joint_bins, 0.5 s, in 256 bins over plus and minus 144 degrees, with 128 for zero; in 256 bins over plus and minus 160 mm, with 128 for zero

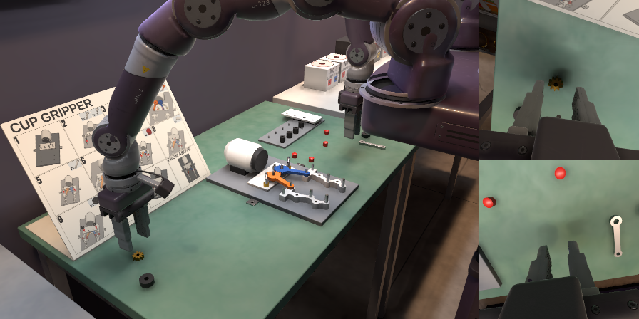R joints 0 32 50 110 -4 -13 6, 286 -186 76, 0 1 -100, -4 -100 -1, 25. L joints 35 67 20 61 0 32 -30, 452 466 49, 0 0 -100, 10 -99 0, 39. Torso joints 927. Base. Camera -127 858 571, 54 -69 -47, -79 -61 -2

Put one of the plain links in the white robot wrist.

148 131 128 126 129 127 104 67 128 128 128 128 128 128 128 105 128 128 128 128
